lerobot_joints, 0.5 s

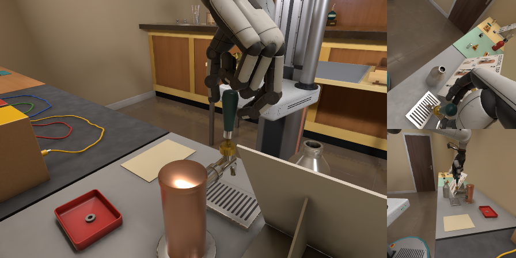R joints -28 32 67 -5 93 -116, 581 351 264, 11 -23 -97, -35 90 -26, 42, tips 21 34 176, 33 98 178, 8 98 178, -14 58 94, -31 55 85. Torso joints 530. Base. Camera 888 642 415, -54 -71 -45, -79 61 -2
{"j1.pos": -28.0, "j2.pos": 31.9, "j3.pos": 67.3, "j4.pos": -5.3, "j5.pos": 93.1, "j6.pos": -115.6, "grip.pos": 31, "thumb_x.pos": 21.3, "thumb_y.pos": 34.5, "thumb_z.pos": 176.2, "index_x.pos": 33.5, "index_y.pos": 98.4, "index_z.pos": 178.2, "middle_x.pos": 8.5, "middle_y.pos": 97.8, "middle_z.pos": 177.5, "ring_x.pos": -13.9, "ring_y.pos": 57.5, "ring_z.pos": 93.5, "little_x.pos": -30.6, "little_y.pos": 55.1, "little_z.pos": 84.9, "t1.pos": 530.0, "forward.pos": 0.0, "left.pos": 0.0, "turn_left.pos": 0.0}

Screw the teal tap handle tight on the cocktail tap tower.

{"j1.pos": -31.4, "j2.pos": 39.2, "j3.pos": 55.3, "j4.pos": -23.6, "j5.pos": 117.6, "j6.pos": -162.9, "grip.pos": 31, "thumb_x.pos": 21.4, "thumb_y.pos": 34.5, "thumb_z.pos": 176.2, "index_x.pos": 33.4, "index_y.pos": 98.4, "index_z.pos": 178.2, "middle_x.pos": 8.5, "middle_y.pos": 97.8, "middle_z.pos": 177.5, "ring_x.pos": -14.0, "ring_y.pos": 57.5, "ring_z.pos": 93.5, "little_x.pos": -30.4, "little_y.pos": 55.1, "little_z.pos": 85.0, "t1.pos": 530.0, "forward.pos": -0.1, "left.pos": -0.1, "turn_left.pos": 0.0}
